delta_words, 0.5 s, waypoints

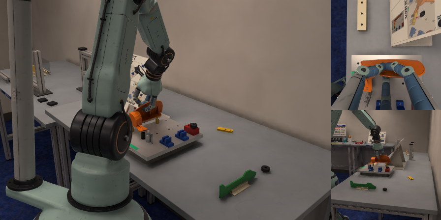R -82 478 1193, -27 91 31, 95 21 22, 0, tips 0 -6 145, 5 3 145, -8 5 146. Base. Camera 612, 0 38 92, 100 -1 0

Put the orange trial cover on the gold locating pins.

R down 9 tipaway 0 open 25t500521486i474485477m527484478
